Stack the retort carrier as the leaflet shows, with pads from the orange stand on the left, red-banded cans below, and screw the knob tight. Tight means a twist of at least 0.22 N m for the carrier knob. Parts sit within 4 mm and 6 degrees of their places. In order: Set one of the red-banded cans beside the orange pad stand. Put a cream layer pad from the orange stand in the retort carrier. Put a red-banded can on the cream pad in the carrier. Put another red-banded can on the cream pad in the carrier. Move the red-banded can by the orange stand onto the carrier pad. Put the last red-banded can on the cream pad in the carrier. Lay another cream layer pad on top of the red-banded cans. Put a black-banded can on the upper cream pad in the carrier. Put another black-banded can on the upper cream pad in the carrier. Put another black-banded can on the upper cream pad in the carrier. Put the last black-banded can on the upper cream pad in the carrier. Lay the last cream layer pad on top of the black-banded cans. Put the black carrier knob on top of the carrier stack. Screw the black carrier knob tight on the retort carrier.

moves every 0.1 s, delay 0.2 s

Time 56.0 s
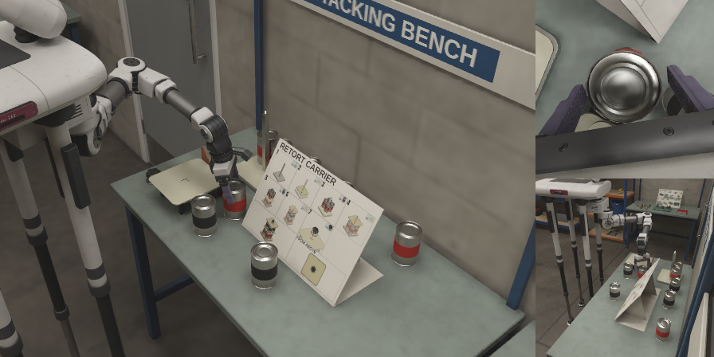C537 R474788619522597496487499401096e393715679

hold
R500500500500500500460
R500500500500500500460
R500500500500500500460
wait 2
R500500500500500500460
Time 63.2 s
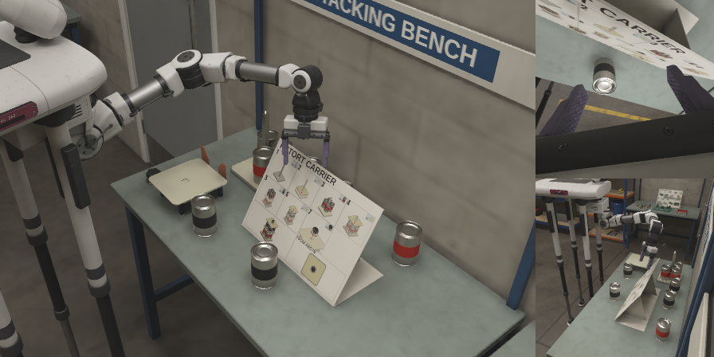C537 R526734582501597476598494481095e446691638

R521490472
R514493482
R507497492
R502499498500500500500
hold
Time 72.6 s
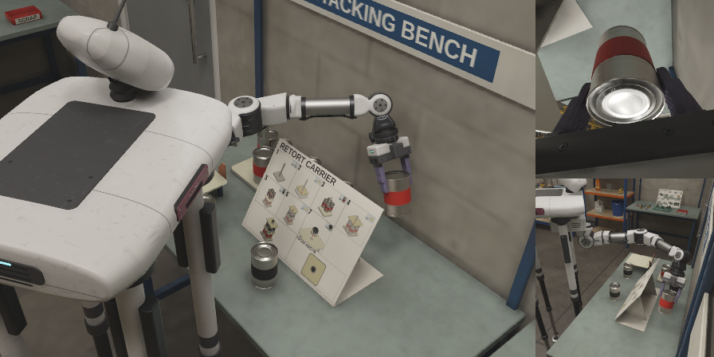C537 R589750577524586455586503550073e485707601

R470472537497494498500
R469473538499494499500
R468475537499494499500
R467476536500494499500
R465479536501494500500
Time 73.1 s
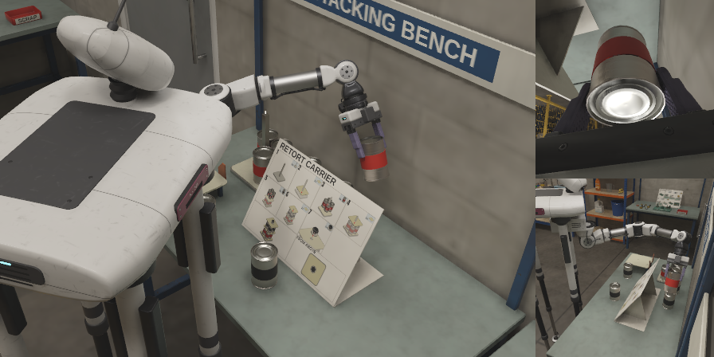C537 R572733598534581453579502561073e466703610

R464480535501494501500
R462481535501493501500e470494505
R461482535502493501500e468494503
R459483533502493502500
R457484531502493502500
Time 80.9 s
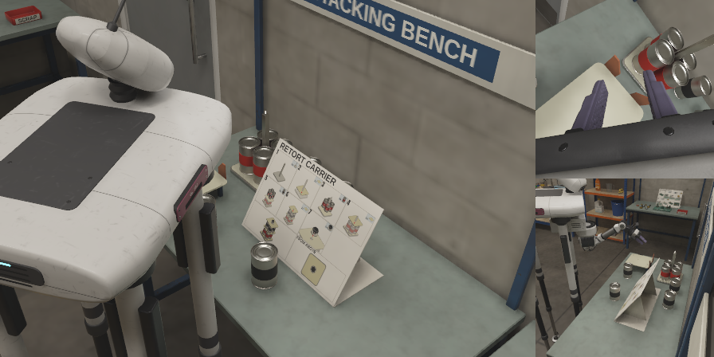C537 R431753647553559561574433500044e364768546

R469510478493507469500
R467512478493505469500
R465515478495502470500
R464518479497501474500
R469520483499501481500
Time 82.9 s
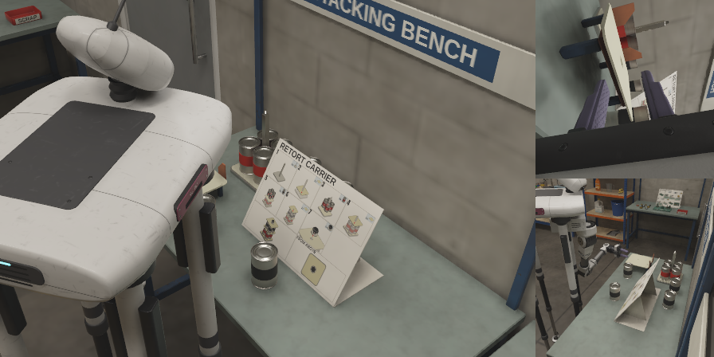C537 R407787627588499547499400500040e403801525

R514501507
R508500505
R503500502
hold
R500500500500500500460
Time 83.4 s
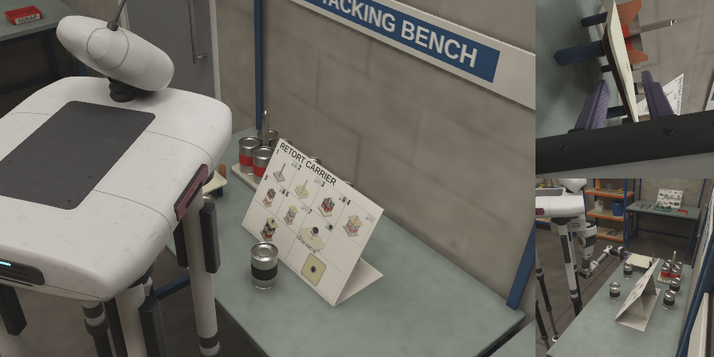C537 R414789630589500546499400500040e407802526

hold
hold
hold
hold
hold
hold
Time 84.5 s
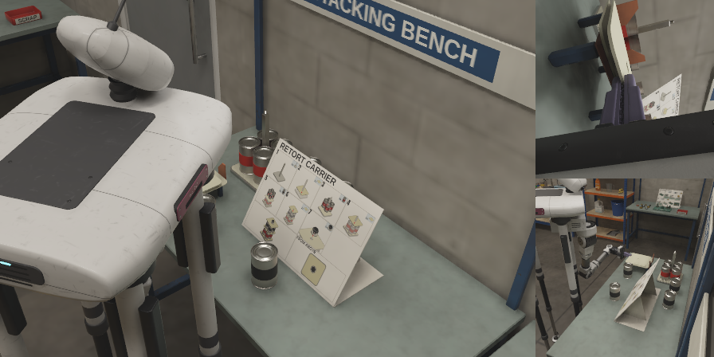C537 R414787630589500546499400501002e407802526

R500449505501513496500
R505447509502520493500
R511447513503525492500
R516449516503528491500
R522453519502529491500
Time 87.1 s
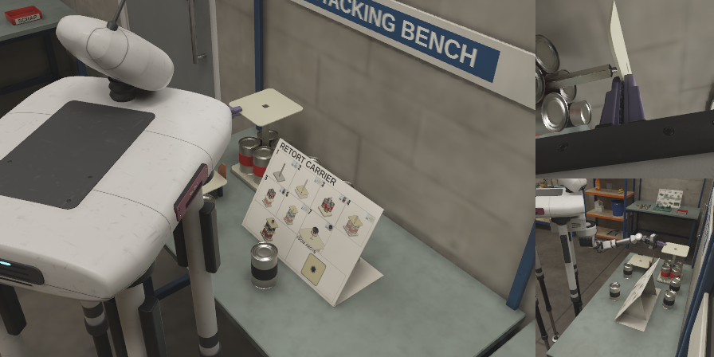C537 R479741666589500546500400500002e376767570

R499514499
R499513499499501500500
R500512500
R500511500
R500510500
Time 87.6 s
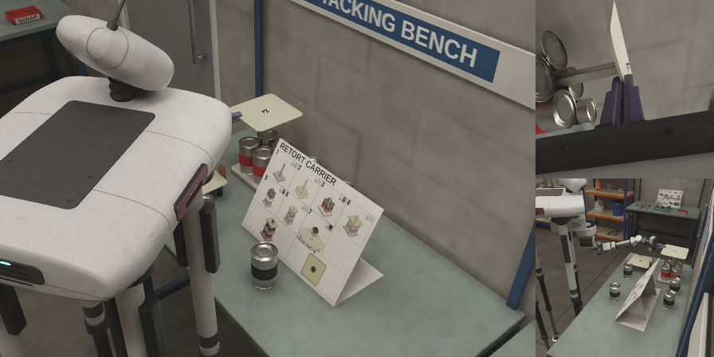C537 R479746666590500545500400501002e378771568

R500511500
hold
R500506499
hold
hold
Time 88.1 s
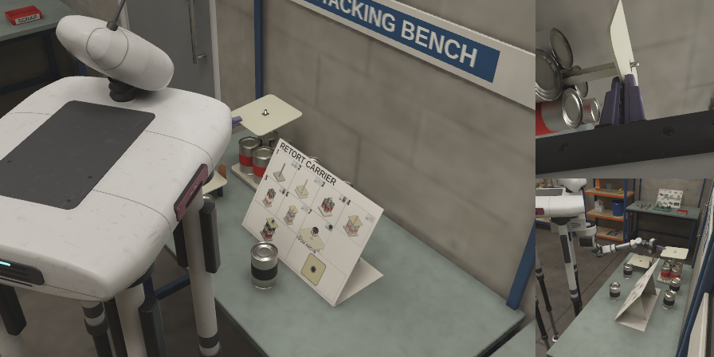C537 R479750666589497545497400500002e381776566

R499504499
R497504499499501504500
hold
hold
R498503500
R499503502
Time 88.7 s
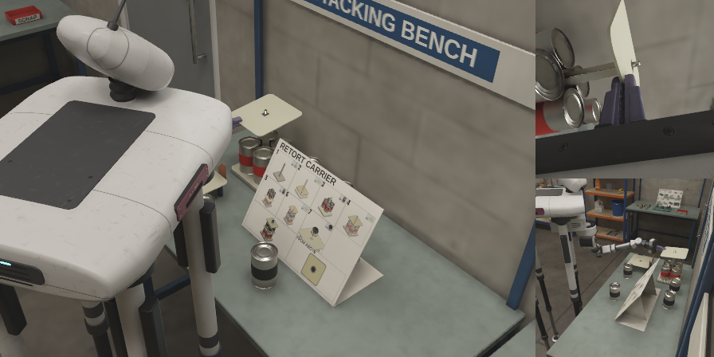C537 R479751666589498545498400500003e381775566

hold
hold
hold
R499504500
R500504499
R500504498
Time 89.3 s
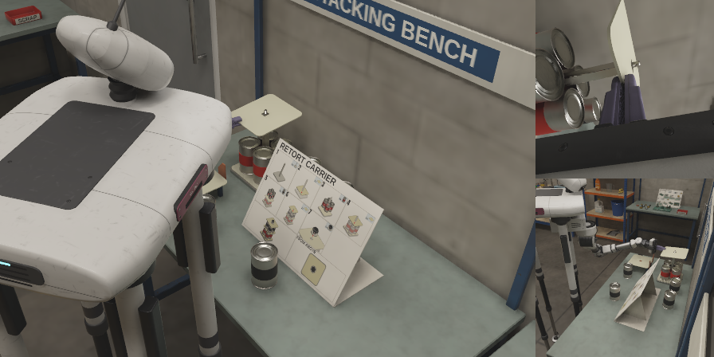C537 R479750666590498544498400500003e381775567

R500504497
hold
hold
hold
R500503499
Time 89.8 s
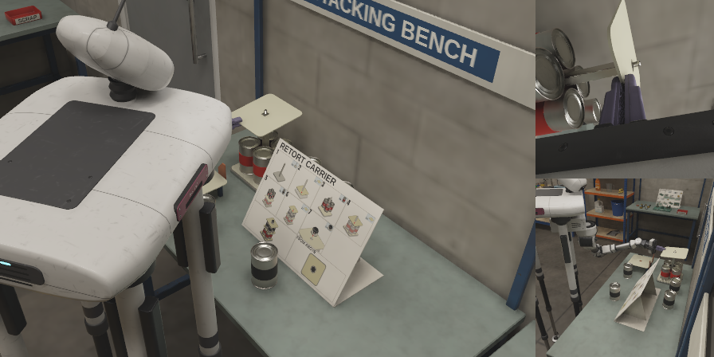C537 R479751666589498546498400500003e380775566

R500503500
R501503501
hold
hold
R500500500
hold
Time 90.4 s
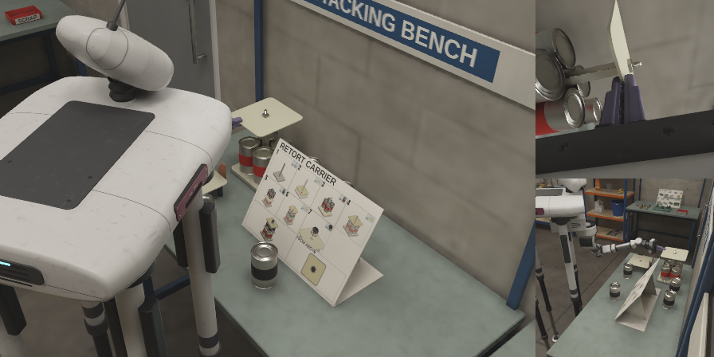C537 R479752666589500545500400501002e380774567

hold
R500513500498500503500
R500525500497500506500
R500531500496501509500
R500530500495501511500
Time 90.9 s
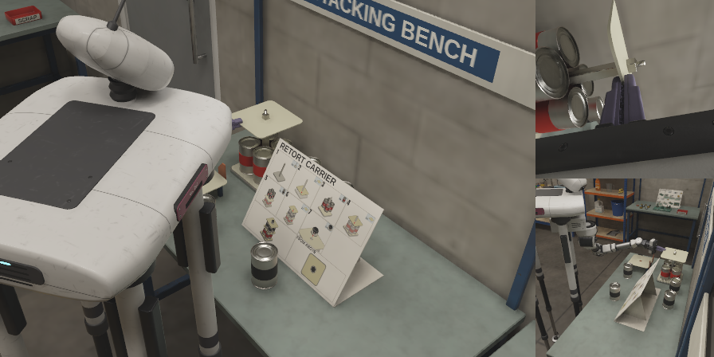C537 R479752666590501545501400501002e379773567

R500524500495500509500
R500516500497500505540
R500508500499500502540
R500503500500500501540
R500500500500500500540
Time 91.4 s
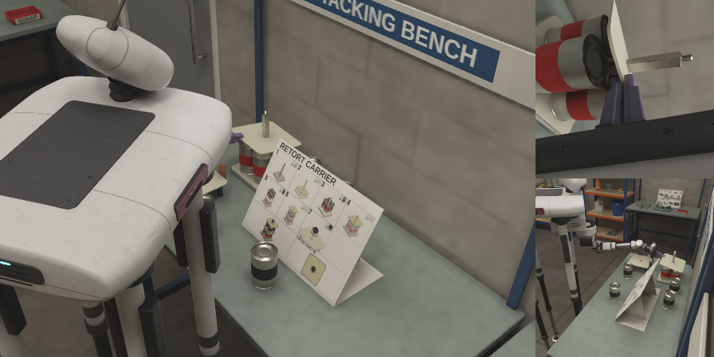C537 R479767666588519543517402509002e376768569

R500500500500500500540
R500500500500500500527
hold
hold
hold
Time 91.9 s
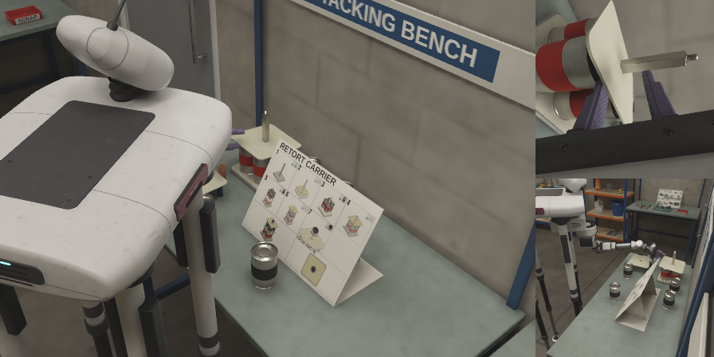C537 R479768666588520544517402509042e375768569

hold
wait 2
R491498496
R482494491
R484485491500500501500
R490476491500501504540
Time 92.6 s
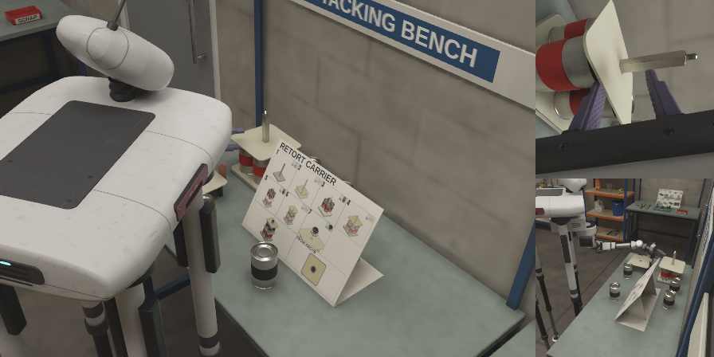C537 R478768666588520543517402509049e375768568

R491468485499505512540e476458509
R488464476499508521540e471437513
R487468467498512527540e474428513
R486476460497514529530
R487485457496516528500
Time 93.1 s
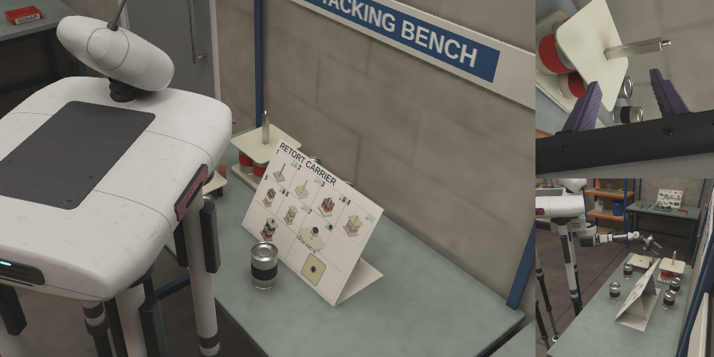C537 R471754658586535538534406508066e364751568

R486493455496517528500
R486500454496518528500
R486505454496518528500
R486512454497518528500
R486519454497517528500
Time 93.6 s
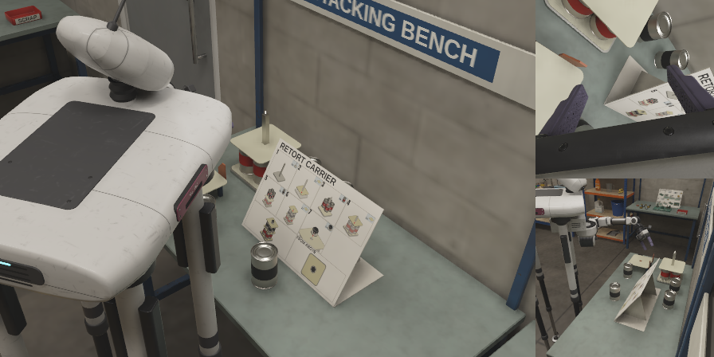C537 R463747635563577513578437496096e358718572

R487528455496517528500
R487534457495516528500
R488538463493514526500
R489539470492512522500
R493533481495507513500
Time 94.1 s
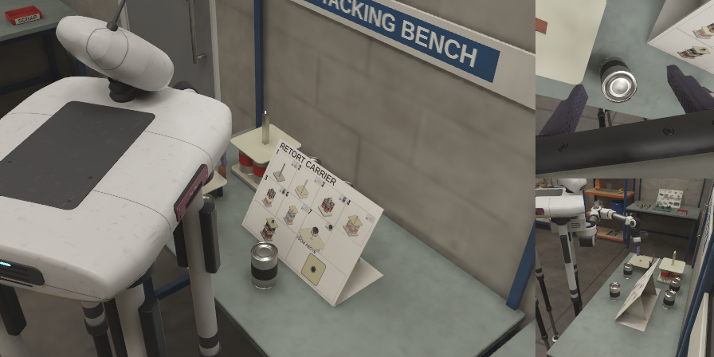C537 R456758611517598495594483472096e364697578

R497524490498502505500
R499512495
R500504498
hold
hold
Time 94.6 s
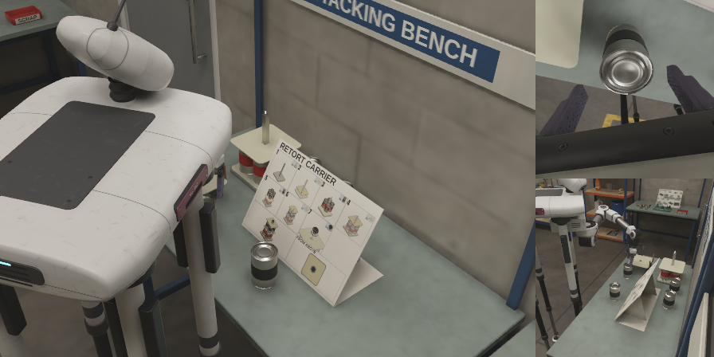C537 R452773602494599487593500462096e371696586

R500511499e499509502
R499522497e498515503
R499529496
R499529496
R499525496501501499500
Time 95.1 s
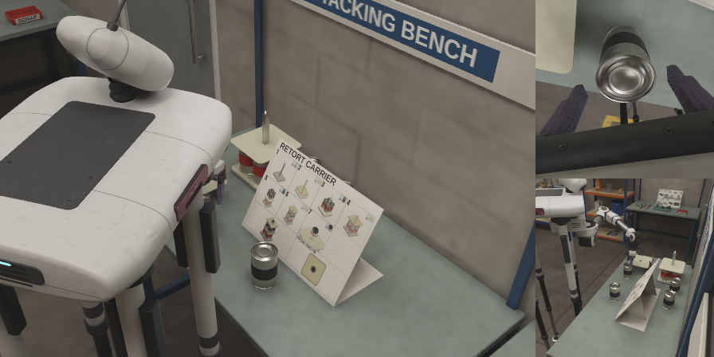C537 R452780601494599487593500462096e371699587

R499518497
R499510498
hold
R500500500
R500499501500500500460
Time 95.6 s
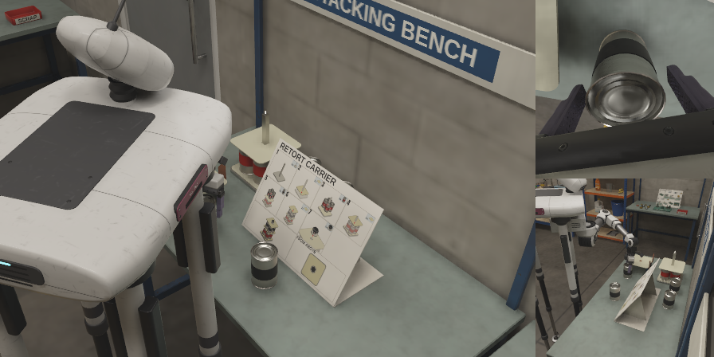C537 R452790599495599487592500461096e371705588

R500500500500500500460
R500500500500500500460
hold
R500500500500500500460
R500500500500500500460
R500500500500500500490
R500500500500500500490
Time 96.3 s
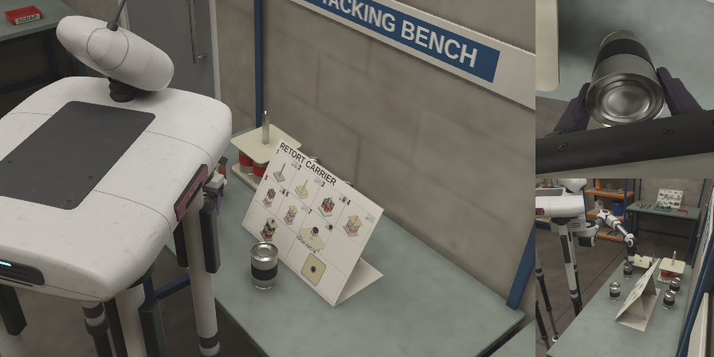C537 R452789599495599487592500461073e371705588

R500500500500500500490
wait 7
R500487500
R500473501500499500500
R502461505500497500500
R504454510500495500500
R507453519500491500500
R509455526501489500500
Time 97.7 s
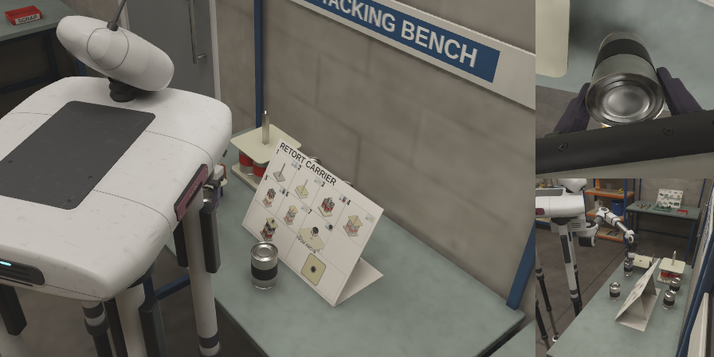C537 R452780600495599487593500463073e370699586

R511459533501487500500
R511462537501486500500e512488508
R510466540501485499500e515490510
R510469542501484499500
R511472544501482500500
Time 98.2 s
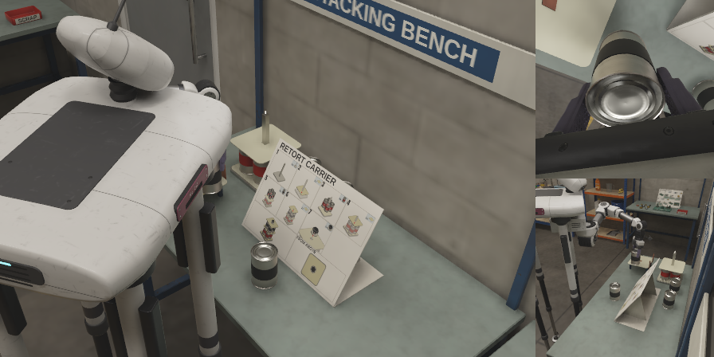C537 R457757615498599487599500484073e375689588

R513476546501482500500
R516481548500481500500
R518486549500481500500
R519491549500481500500
R520496548500480500500
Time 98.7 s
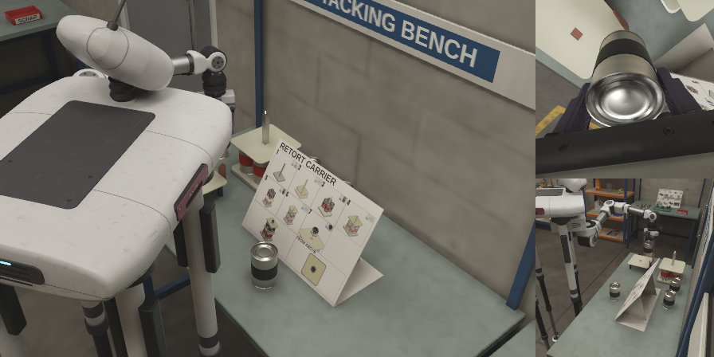C537 R464743639503599488599499517073e388684596

R522501548500481500500
R524506547500482500500
R523511540500484500500
R520516531500487500500
R516520519501492501500
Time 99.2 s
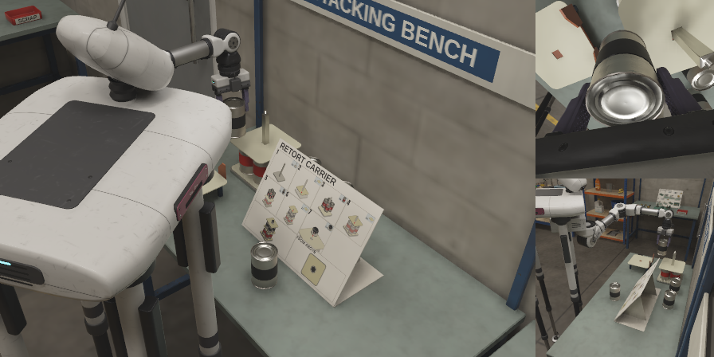C537 R475742665507599488587500550073e408687607

R512524508
R509522502
R506518500
R503510499
R501503499
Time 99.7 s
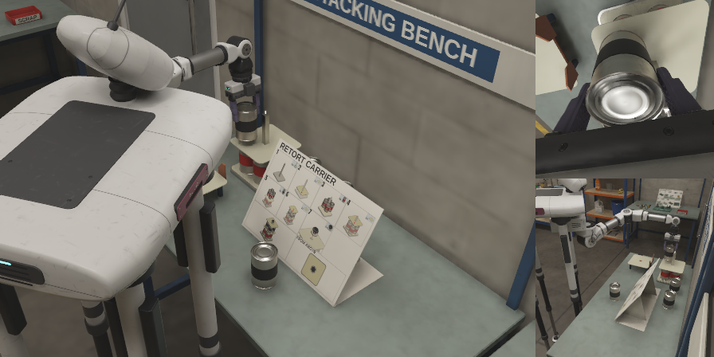C537 R483752674508599489579500561073e420694612

hold
hold
hold
R502500499
R503502499
R502503499
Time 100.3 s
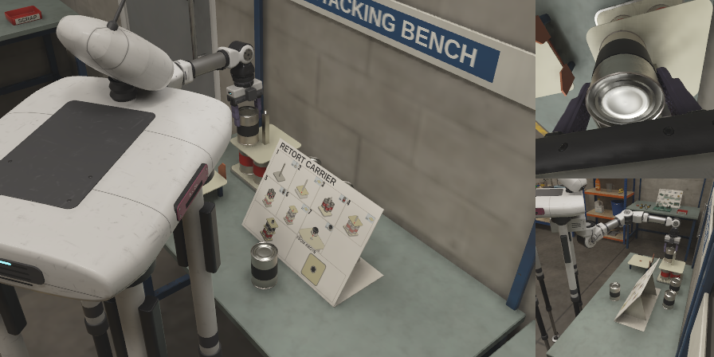C537 R484756674508599489579500561073e420696613

R501503500500500500522
R500501500
hold
hold
hold
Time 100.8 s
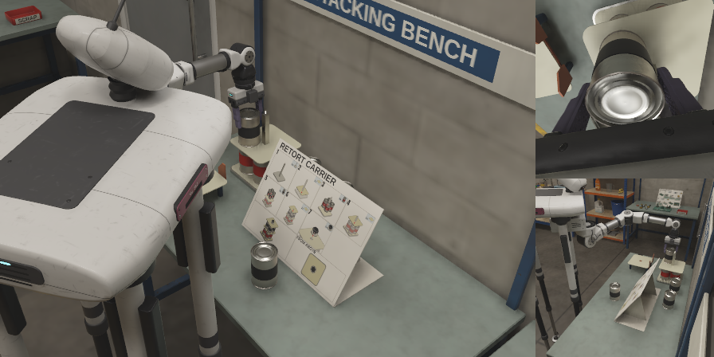C537 R485758674508599489580500561082e421697613

hold
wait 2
R499487501
R498473502
R497464501500501499500
R497463498500503499500
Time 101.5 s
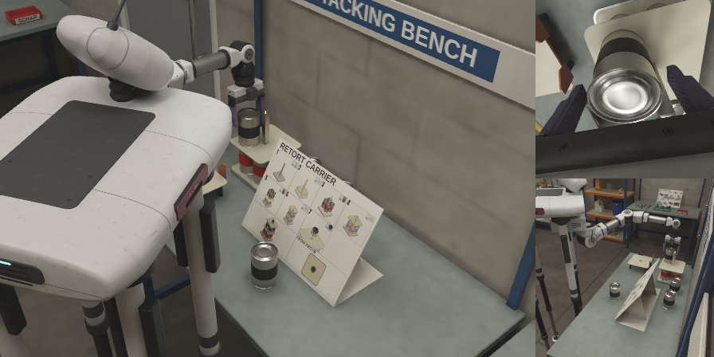C537 R485756674508599489580500561095e421696613

R498467490501508499500
R499473479501513499500
R500480467501517499500
R501487457501520499500
R502496450501522499500
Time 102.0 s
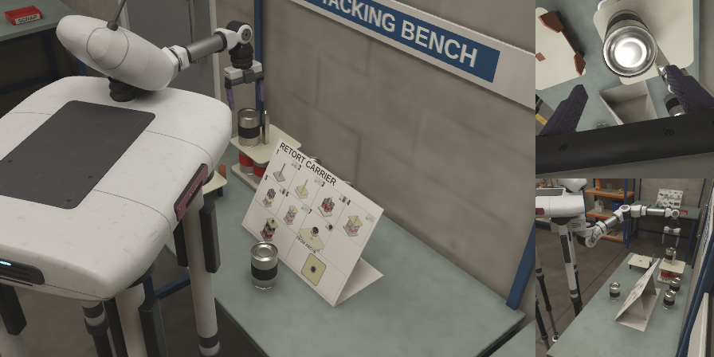C537 R484737668508599490587498548095e418687610

R503502447501524499500
R504507446500524499500
R506511446500524499500
R507514447499524499500
R507515448499524500500e492509500
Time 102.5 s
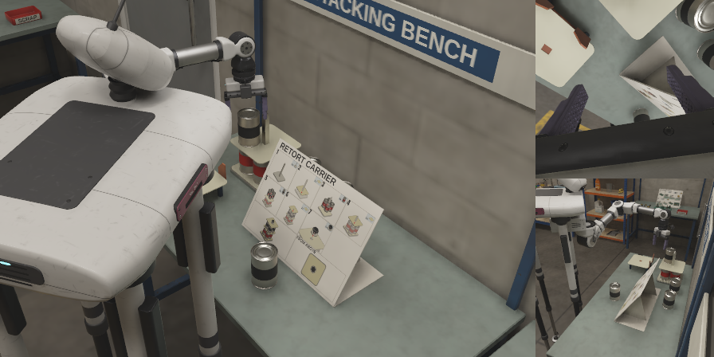C537 R485736641505599489600495508095e405682604

R507517449499523501500
R508518449498523501500
R509518449498522501500
R510517449498520501500
R510517449497518502500
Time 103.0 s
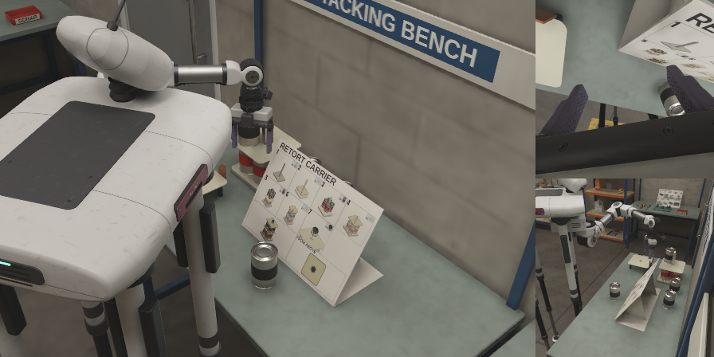C537 R489744616500599487595496469095e401685604

R511517449497517503500
R511517449497515503500
R511516450497514503500
R510516450497513504500
R511517450496511504500
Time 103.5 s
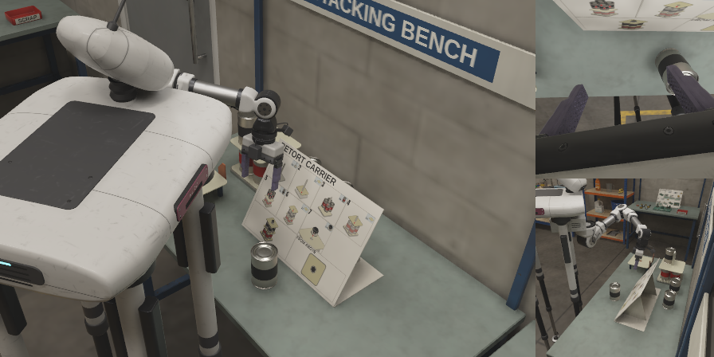C537 R494754588491598485579498439095e411687608

R511519450496510504500
R510520452497509504500
R508522456497507504500e545514505
R505524461497505503500
R502523473
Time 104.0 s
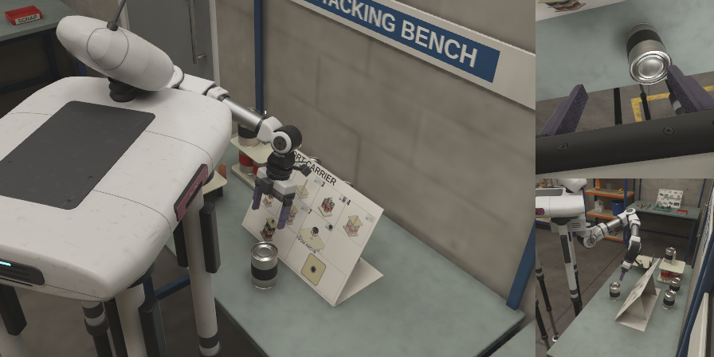C537 R500765559479596482564500423095e433690612

R499518485
R499510493500500500500
hold
hold
hold
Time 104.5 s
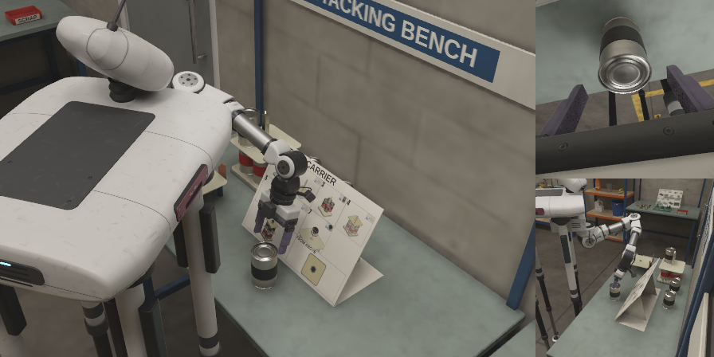C537 R501774548476595481561500421095e446696613

R497511499
R495522497
R493527495
R493527495
R494523495
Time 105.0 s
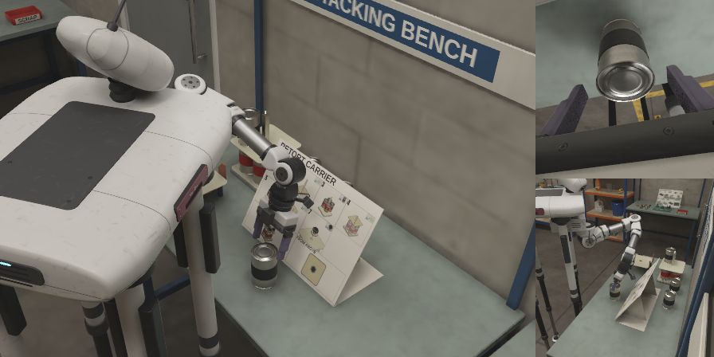C537 R499780548476595481561500421095e447698614

R495517496
R497509498
hold
hold
R500500500500500500460
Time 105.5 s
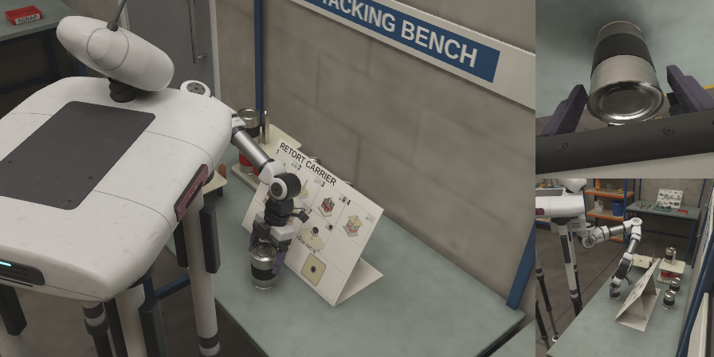C537 R497789546476595481561500421095e449703614

R500500500500500500460
R500500500500500500460
R500500500500500500460
R500500500500500500460
R500500500500500500490
R500500500500500500490
R500500500500500500490
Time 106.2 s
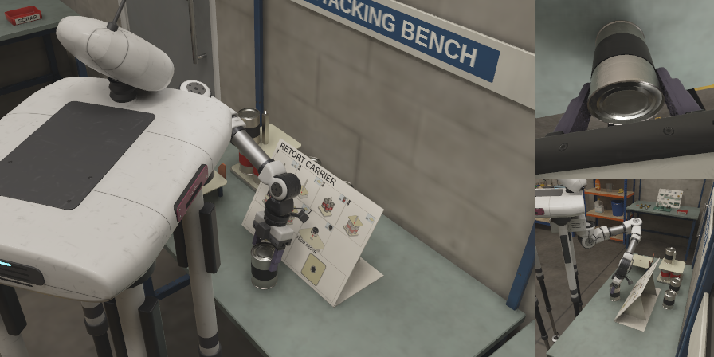C537 R497789546476595481561500421072e449703614

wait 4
R501487500
R501472500
R500460505500497500500
R499453512501494499500e474477497
R497453521501491499500
R495457529501489499500
